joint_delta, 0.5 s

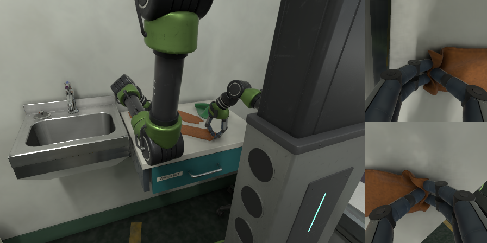R joints -18 -22 127 15 -67 158, 359 -103 837, 1 0 -100, -77 -63 -1, 0, tips 0 -10 145, 12 4 146, -12 4 147. L joints 6 3 103 41 -102 100, 482 188 835, 1 -1 -100, 10 -100 1, 0, tips 0 15 143, 12 1 145, -12 1 144. Torso joints 629. Base. Camera -356 392 1337, 81 -37 -46, -40 -91 4

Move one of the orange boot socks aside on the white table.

R523485533532537467500t500512495i500491496m500489495 L513507522549496498500t500493498i500508496m500506497 B500500500
